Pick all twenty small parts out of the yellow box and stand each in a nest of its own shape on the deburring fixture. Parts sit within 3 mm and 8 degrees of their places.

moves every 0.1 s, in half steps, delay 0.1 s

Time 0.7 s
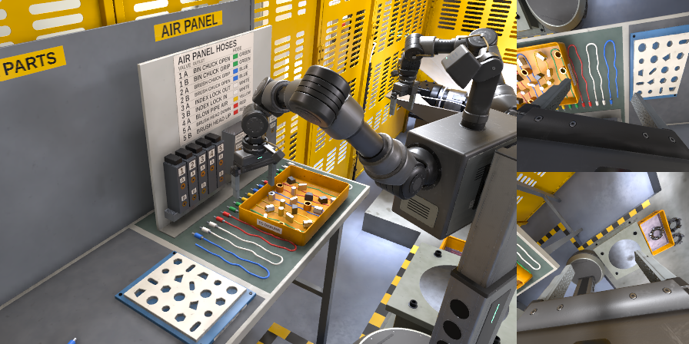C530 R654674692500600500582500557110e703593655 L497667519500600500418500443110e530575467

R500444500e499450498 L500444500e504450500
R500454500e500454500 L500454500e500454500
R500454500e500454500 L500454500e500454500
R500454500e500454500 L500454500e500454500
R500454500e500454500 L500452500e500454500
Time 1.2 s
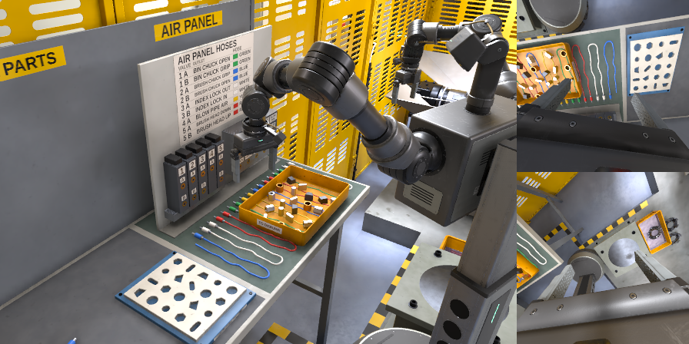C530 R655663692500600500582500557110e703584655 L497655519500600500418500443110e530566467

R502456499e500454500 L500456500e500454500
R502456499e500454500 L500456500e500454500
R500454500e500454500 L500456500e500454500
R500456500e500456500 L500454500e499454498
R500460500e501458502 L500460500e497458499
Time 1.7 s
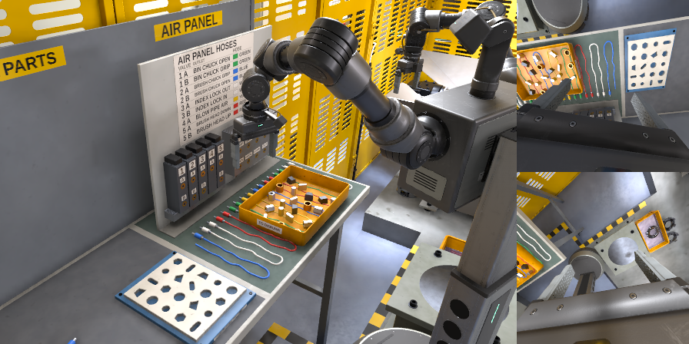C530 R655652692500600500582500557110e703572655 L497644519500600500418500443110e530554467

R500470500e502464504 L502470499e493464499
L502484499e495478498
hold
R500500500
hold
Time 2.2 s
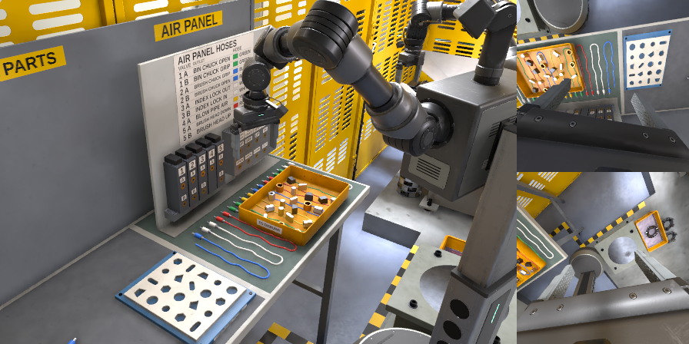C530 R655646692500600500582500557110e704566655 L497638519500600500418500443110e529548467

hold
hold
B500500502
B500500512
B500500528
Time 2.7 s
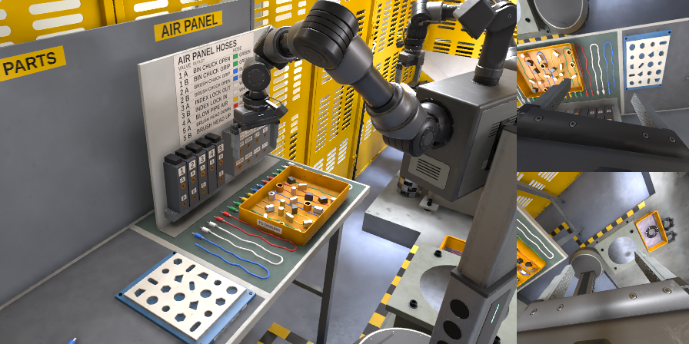C530 R654646692500600500582500557110e703566655 L497638518500600500418500443110e529548467

R496498497 L498500496 B500500544
R494496496 B500500556
R493496495 L497502493 B500500565
B500500571
R499500498 B500500573
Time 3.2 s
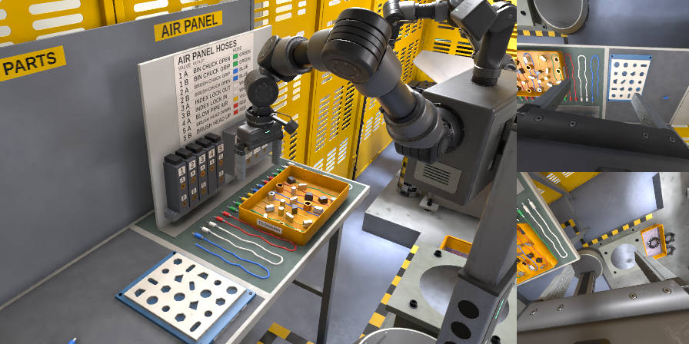C530 R616645688500600500568500573110e673566662 L501638484500600500432500427110e544548441

B500500570
B500500562
B500500552
R504500503 B500500539
B500500522
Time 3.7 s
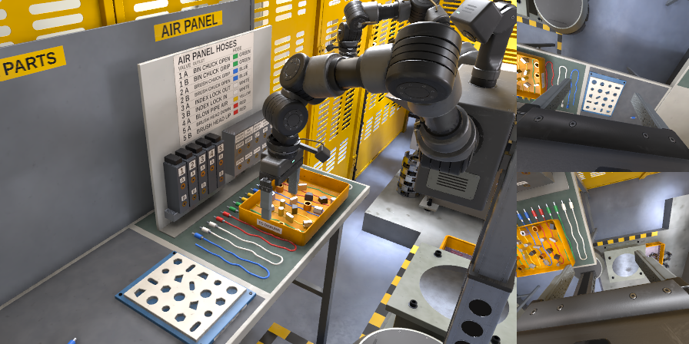C530 R584645676500600500552500586110e646566663 L512638453500600500448500414110e561548421

R504500505 L500498504 B503500508
B514500501
R503502505 L499498507 B529500499
B542500499
B546500499
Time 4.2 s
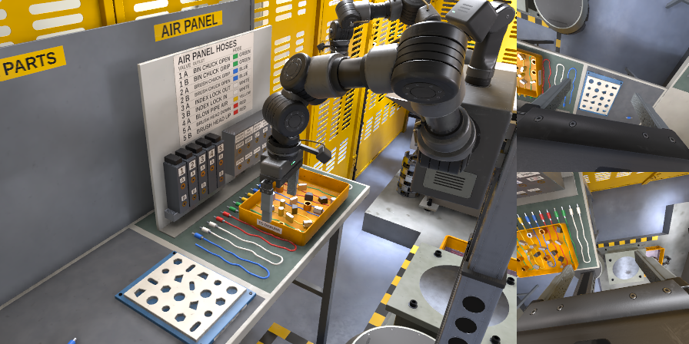C530 R575645678499600500550500587110e636566666 L509637454499600500450500413110e560548421

B539500499
B525500499
B509500496
B501500484
B499500465
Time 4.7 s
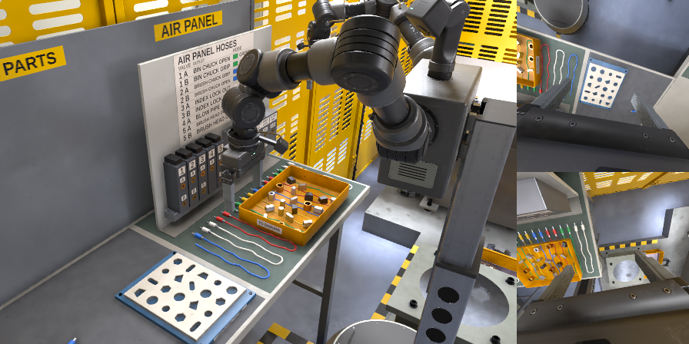C530 R560647688501600500550500586110e623565674 L491639464501600500450500414110e546547429

R516494497 L513494498 B499500449
B499500439
R485514516 B500500438
B501500444
B501500458
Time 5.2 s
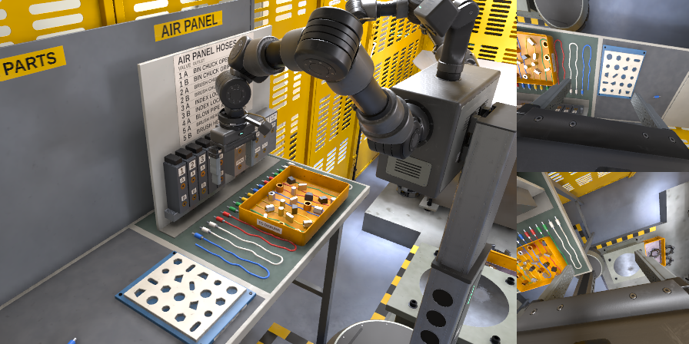C530 R594646699500600500566500575110e649566674 L482638493500600500434500425110e528548448

R508490489 B500500476
hold
R493498495 L498502492
hold
hold
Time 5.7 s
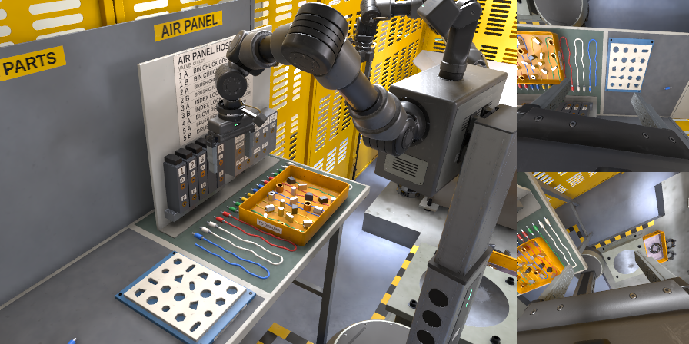C530 R605645700500600500571500571110e660566673 L481638501500600500429500429110e522547457

hold
hold
hold
hold
L497502499
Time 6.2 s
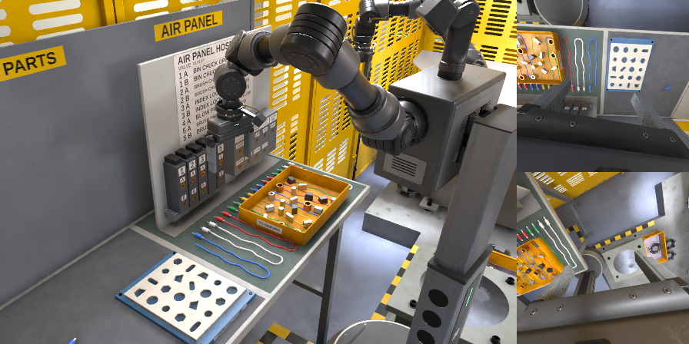C530 R605646700500600500571500571110e660566673 L481638501500600500429500429110e522548457

hold
hold
hold
L503502496
L501510488504496498500
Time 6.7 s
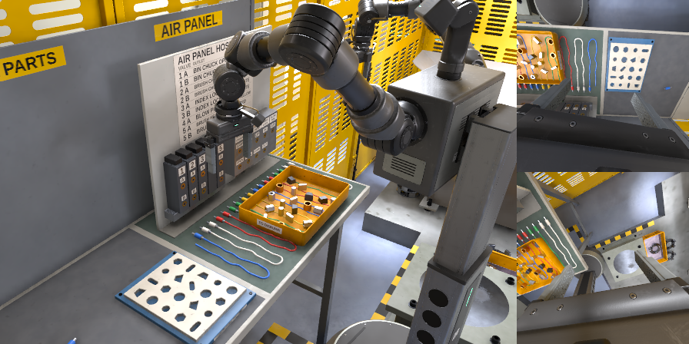C530 R605646700500600500571500571110e660566673 L481638501500600500429500429110e522548456

L499520480505494497500
L501530475507492497500
L506540471509492496500
L512552470513490494500
L518564472514490491500
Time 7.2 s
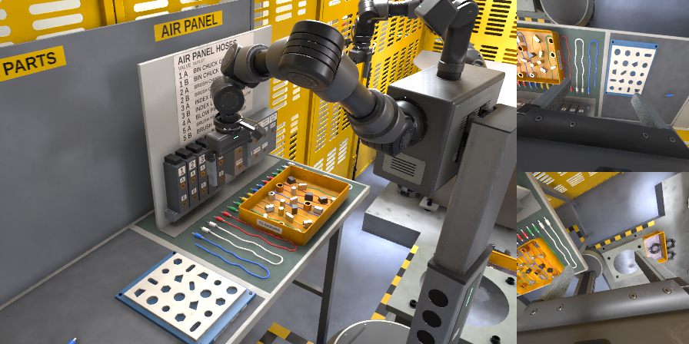C530 R604646700500600500571500571110e660566673 L482645496503600506433506426110e521553450

L523576478515490490500e489586434
L528588489516492488500e483602437
L536600505519496484500e480614443
L543606521518500482500e474620459
L554610543518504482500e468630471
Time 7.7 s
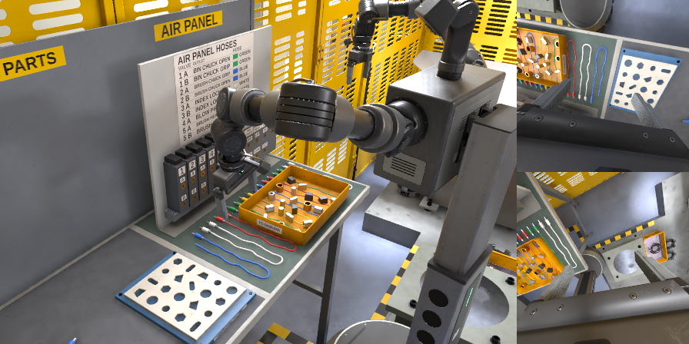C530 R605646700500600500571500571110e660566673 L488665493512597520440524424110e518574435

L562608566518508482500e462634489
L570604586518514482500e454638506
L577596601516522483500e447634532
L582582611515528486500e444628554
L589572621515534489500e439616576
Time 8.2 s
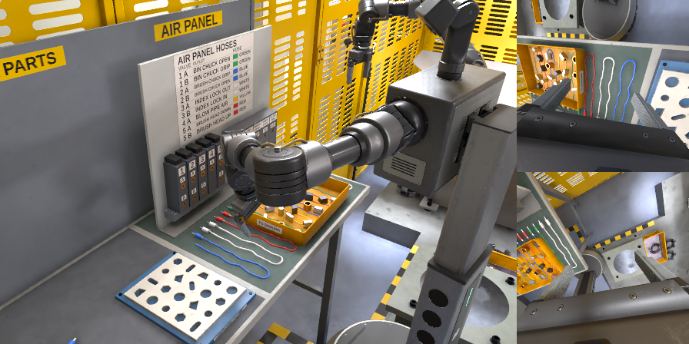C530 R605645700500600500571500571110e660566673 L507692514531589532435545438110e505613437

L591556625513540494500e437598596
L593544626512546501500e433584620
L594534619509550505500e435564637
L585524599506550508500e445540639
L576514585504552513500e449514648
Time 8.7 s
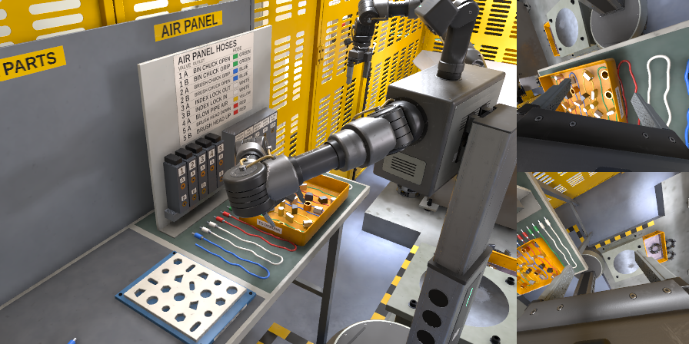C530 R605646700500600500571500571110e660566673 L528703542542587525418549469110e491631465

L565508571502552519500e457496651
L552506557502550523500e468480646
L537504544500550527500e477466642
L523500534499546529500e486452633
L509498524499542529500e496446622
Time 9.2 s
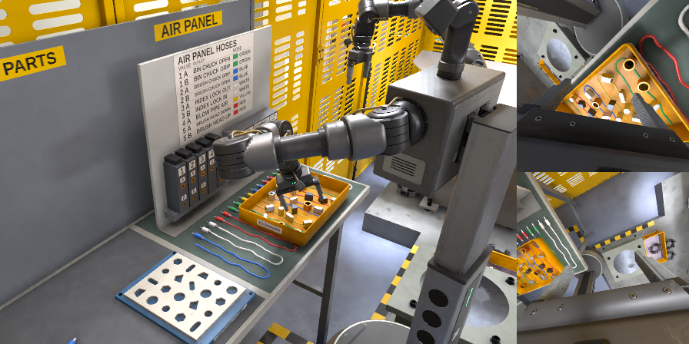C530 R605646700500600500571500571110e660566673 L540704555534593511406533505110e484629494

L499496516499538529500e503440607
L490494511496534529500e510442599
Re500498500 L482494509496530529500e513442587
Re499498498 L479492508497526526500e515446573
L480492505497522521500e514454558
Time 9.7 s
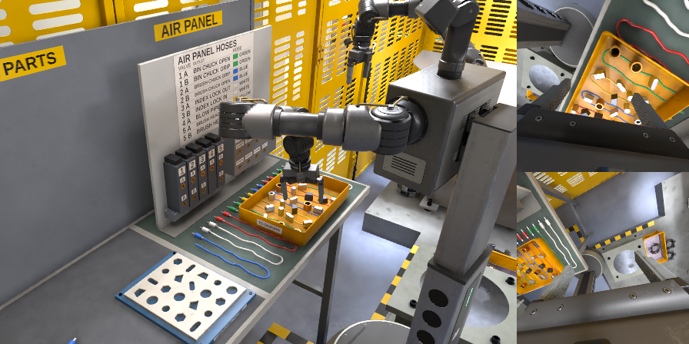C530 R605646700500600500571500571110e660565673 L538703559512599502406511532110e485615520

L482490504497516517500e515464546
L485494501498512514500e512474534
L489496501e507480519
hold
hold
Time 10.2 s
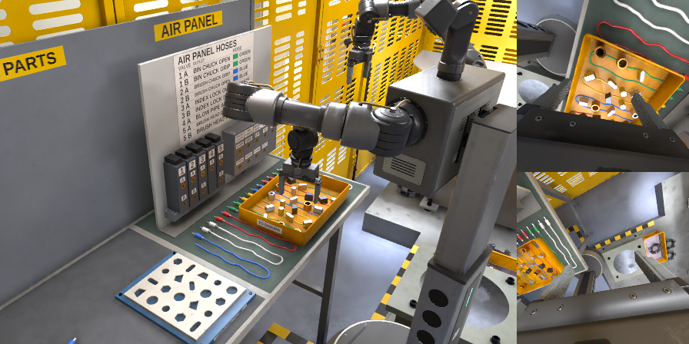C530 R605645700500600500571500571110e659565673 L534702560500600500409500543110e488606530

hold
hold
L499496489500502500460
L500496476500502500460
L497504453501500502460
L497520437500500500460
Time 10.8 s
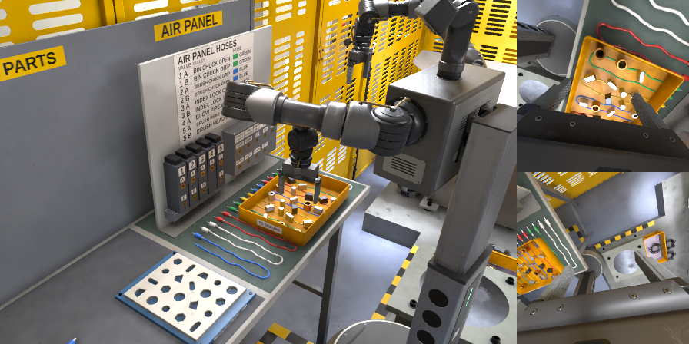C530 R605646700500600500571500571110e659565673 L534701558500600500410500543104e488606529

L496552440500500500460
L497580457500500500461
L499592474
L498582487
L500560496
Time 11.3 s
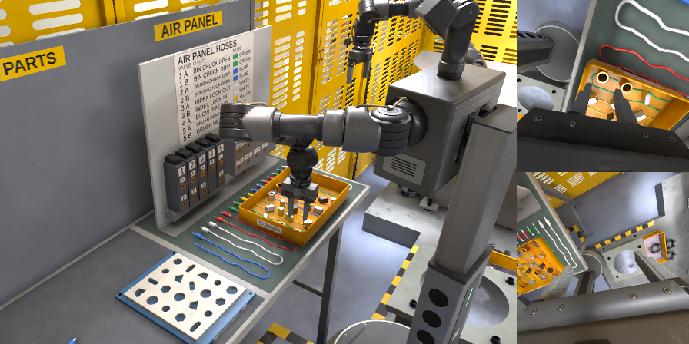C530 R605645700500600500571500571110e660565673 L533715546500600500410500543036e486619520

L501536497
L499516498
hold
L500502500
hold
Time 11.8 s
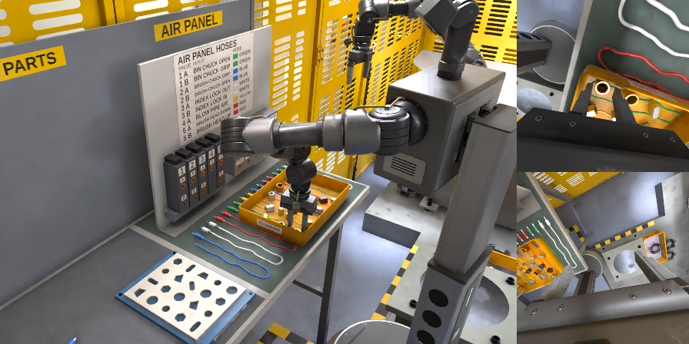C530 R605646700500600500571500571110e660565673 L533723546500600500410500543036e486627518

hold
L500512500e502504504
L502526499
L502532499
L502526499
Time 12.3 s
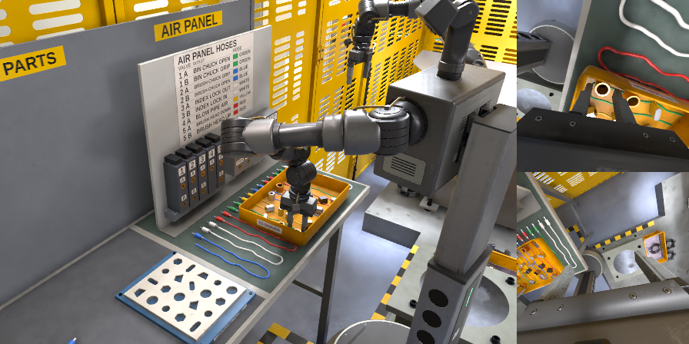C530 R605646700500600500571500571110e659565673 L533727545500600500410500543036e487630518

L498516501
hold
hold
L500500500500500500463
hold
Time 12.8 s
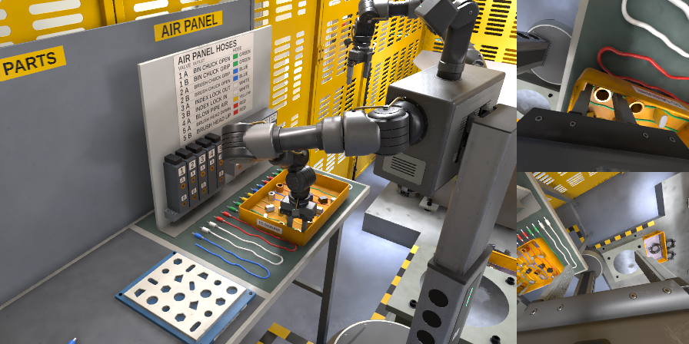C530 R605646700500600500571500571110e659565673 L533730546500600500410500543036e487631518

L500500500
hold
L500498500
L500486500
L500470500
L499444498
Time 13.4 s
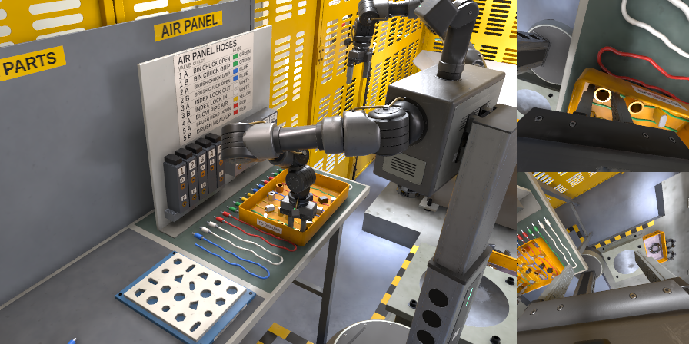C530 R605646700500600500571500571110e659565673 L533729546500600500410500543029e487631518

L495420494
L481404483
L466404470e481410442
L444434452e486432400
L424466434e492462362
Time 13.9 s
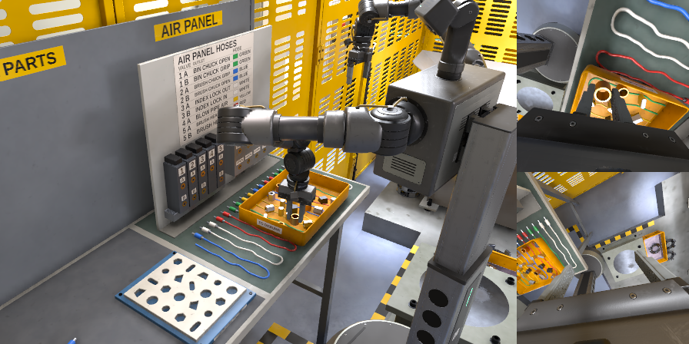C530 R605646700500600500571500571110e659565673 L530711543500600500410500543029e484616513

L413492424e503488339
L410498423e514496345
L410500423e524496360
L411500425e531498374
L411498425e536500385
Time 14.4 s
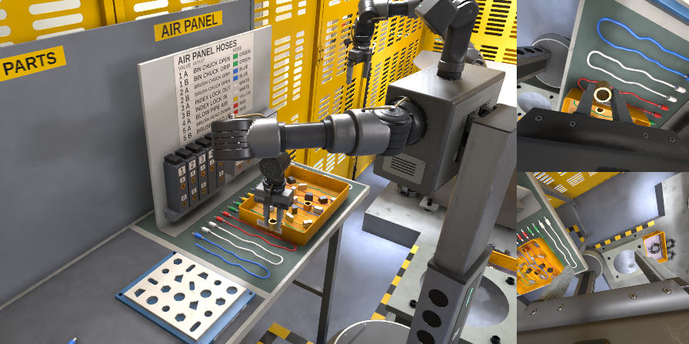C530 R604645700500600500571500571110e659565673 L510706526500600500410500543029e485610478

L411498425e538502400
L410500423
L410502423
L409502426
L412504427500498500500
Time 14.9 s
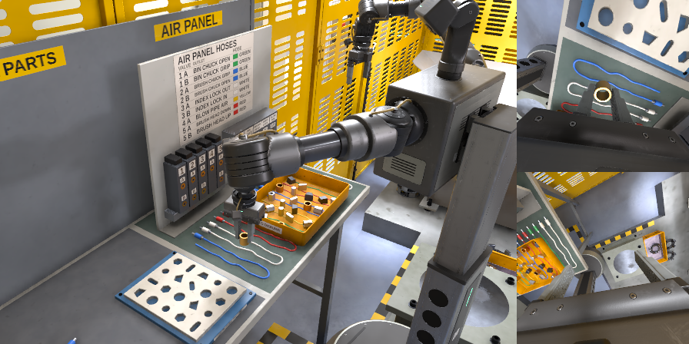C530 R605646700500600500571500571110e660565673 L488706508500600500410500543029e494611454

L412508427
L411512425
L412516427499500503500
L414520426
L415526428
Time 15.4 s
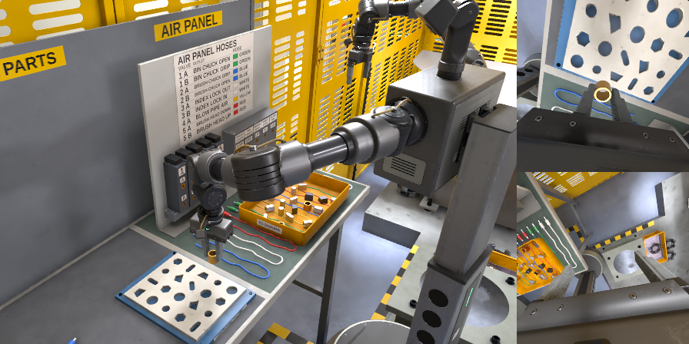C530 R605646700500600500571500571110e660565673 L466709490501600500409501542029e498613446

L416534431
L428544441
L443552454
L466546474
L486536489
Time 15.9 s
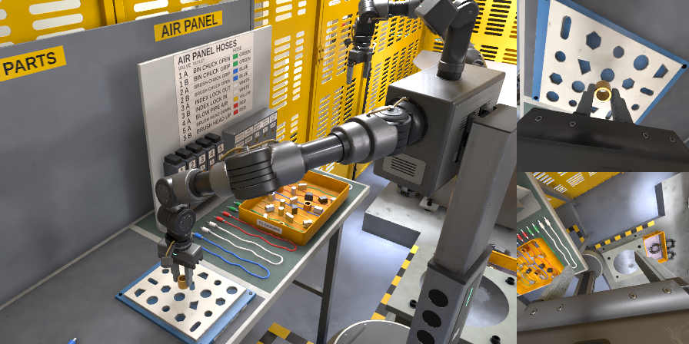C530 R605646700500600500571500571110e660565673 L448718475501600500409500542029e495616452

L498518501
L503506501
hold
hold
hold
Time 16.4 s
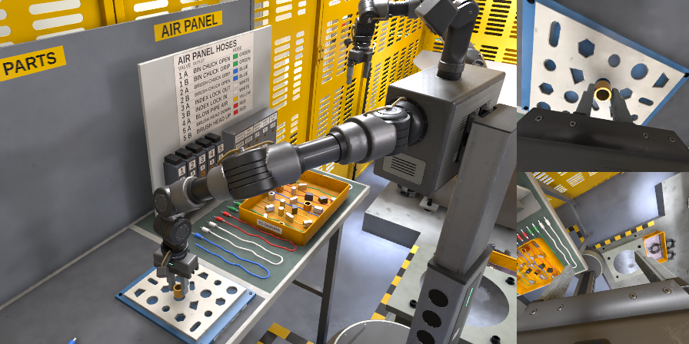C530 R605646700500600500571500571110e659565673 L446723473500600500409500542029e494618455

L500508500
L500514500
L500518500
L500518500
L500516500
L502512499500500500510
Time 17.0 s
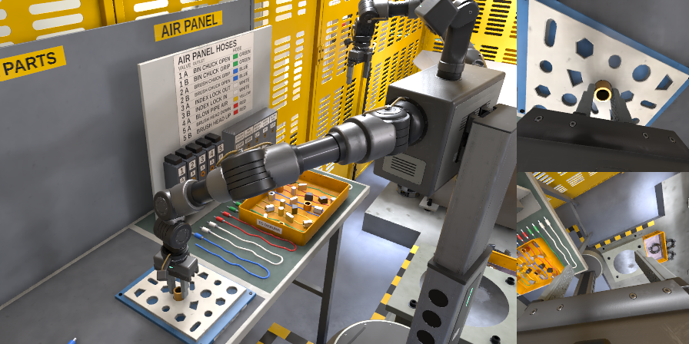C530 R605646700500600500571500571110e659565673 L446726473500600500409500542029e493620456

L500506500500500500508
hold
hold
L502498499
L500486500
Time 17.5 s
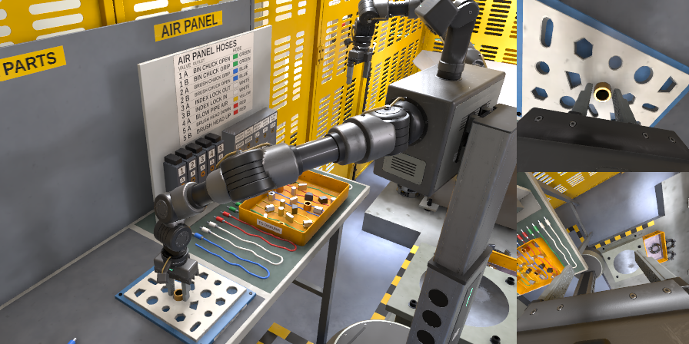C530 R605646700500600500571500571110e659565673 L446728473500600500409500542037e493620457

L504472503
L515452517
L532438535
L553438559
L567448575500500500506
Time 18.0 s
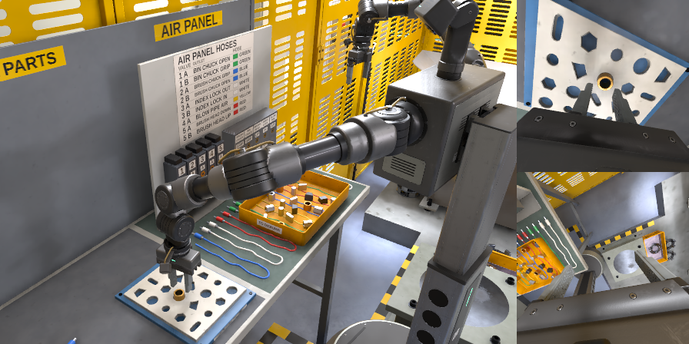C530 R604646700500600500571500571110e659565673 L449720476500600500409500542037e495617452

L575462584e506484488
L576472585e497488504
L577480587e490492516
L578484589e483492526
L581488590
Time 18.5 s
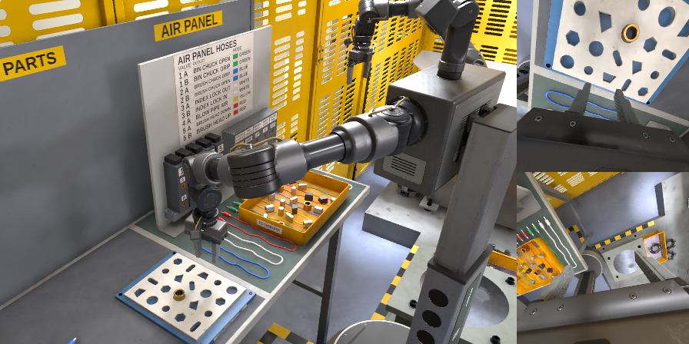C530 R605646700500600500571500571110e659565673 L466710495499600500409499542043e496613450

L581492590
L582496592
L579498591
L579500591e466498583
L580500588e468496591
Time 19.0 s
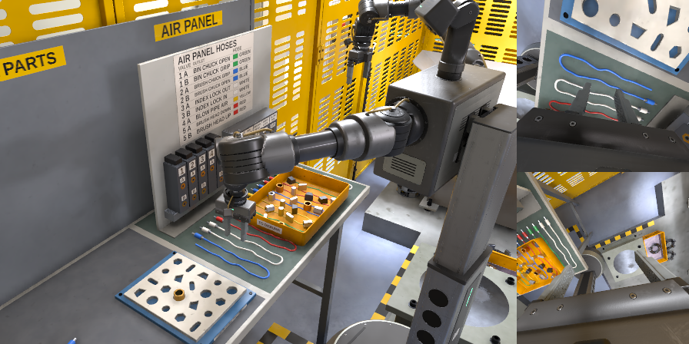C530 R605646700500600500571500571110e659565673 L485708517499600500409499542043e490613463

L580500588e470498601
L581500590e474500612
L581500590500502500500
L578502589
L576512585
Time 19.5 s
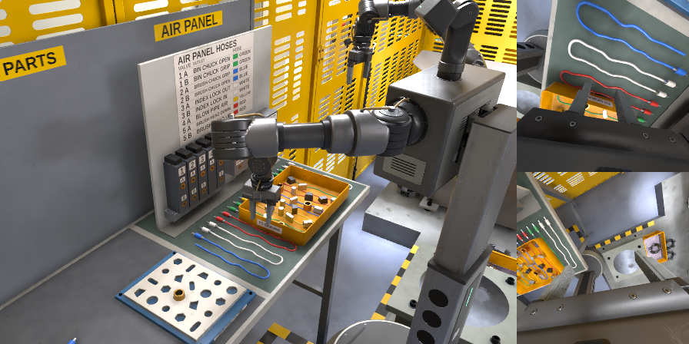C530 R605646700500600500571500571110e659565673 L505709539499600500409499543043e483613489

L571528579
L553552559
L533570537
L514566515
L504546505e503530507
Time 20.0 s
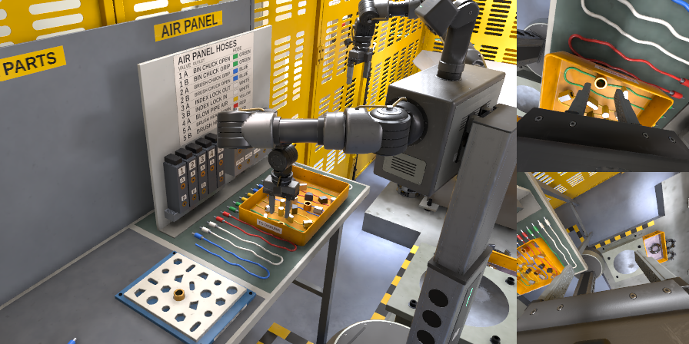C530 R605646700500600500571500571110e659565673 L520719555499600499410500543043e485624515

L500522500e501508502
hold
hold
hold
hold
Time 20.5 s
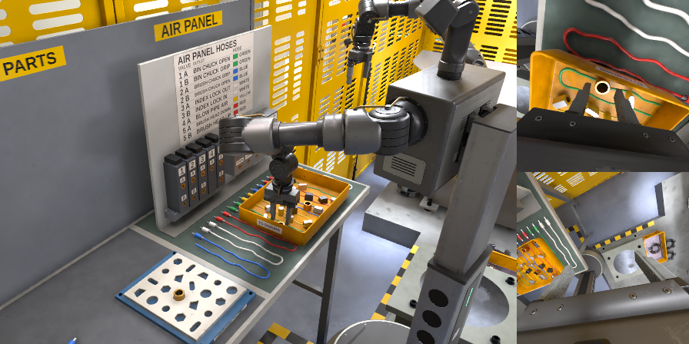C530 R605646700500600500571500571110e659565673 L520724556500600500410500543043e485625516

L499514498
L502526499
L502532499
L502526499502500499500
L500516500
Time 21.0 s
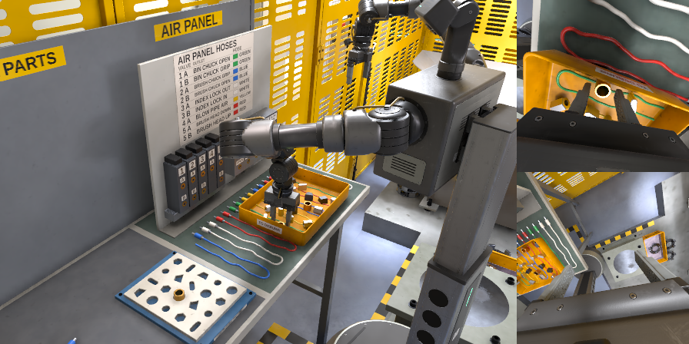C530 R605646700500600500571500571110e660565673 L520727556500600500410500543043e486628516

hold
L500500500
L502500499500500500460
L500500500500500500460
L500500500500500500460
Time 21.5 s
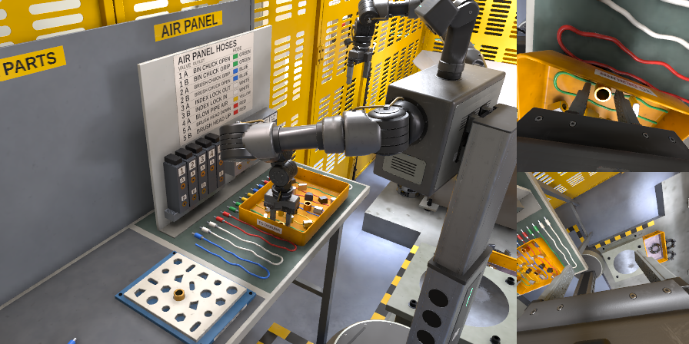C530 R605646700500600500571500571110e659565673 L520730556500600501410500543042e486629515

L500500500500500500471
L500496500
L500486500
L500468500
L496440495
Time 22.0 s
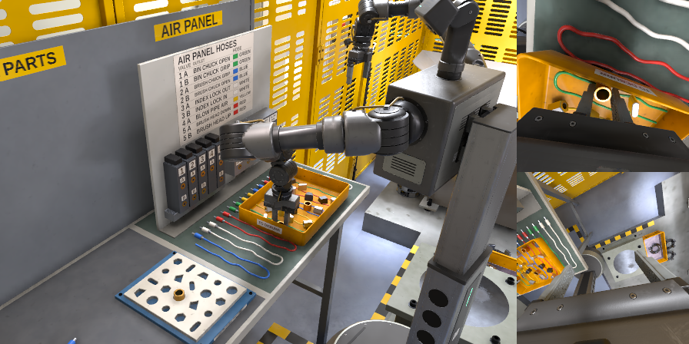C530 R605646700500600500571500571110e659565673 L520729556500600501410500543029e486629515

L487416486
L467412467
L446426448
L427456431e494454394
L417484420
